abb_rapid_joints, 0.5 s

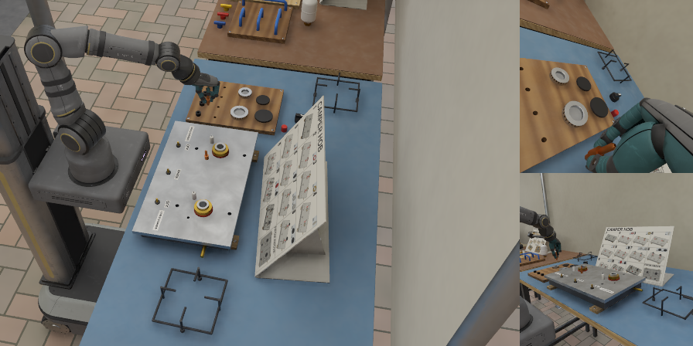R joints 16 -21 40 125 22 35 -13, 380 201 119, 1 0 -100, 90 44 1, 3, tips 13 27 104, 15 46 105, 5 38 53. Torso joints 461. Base. Camera 713 -1008 1229, -9 65 -76, 98 17 3
MoveAbsJ [15.6,-20.6,39.9,124.5,22.0,35.2,-13.0], vmax, fine, tool0;
g_MoveTo 2.7;
Set_thumb [12.9,26.7,104.3];
Set_index [14.8,46.0,105.4];
Set_middle [5.3,37.9,52.7];
Set_torso [461.2];
Set_base [0.0,0.0,0.0];

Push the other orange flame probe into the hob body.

MoveAbsJ [17.3,-29.1,24.7,132.1,23.1,39.1,-17.7], vmax, fine, tool0;
g_MoveTo 0.0;
Set_thumb [14.5,36.6,101.4];
Set_index [15.4,36.6,101.7];
Set_middle [5.3,38.0,52.6];
